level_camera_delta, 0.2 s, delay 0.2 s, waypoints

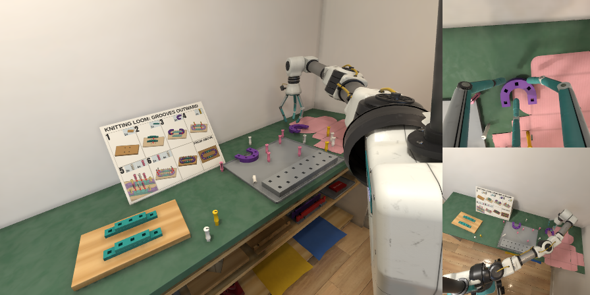R 360 410 1108, 0 100 -1, 100 0 1, 56, tips 0 -34 199, 30 17 200, -29 17 200. Base. Camera 1271, -5 44 90, 99 11 0

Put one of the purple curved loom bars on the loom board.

R501506503501500499500t500500500i500500500m500500500 B500500500
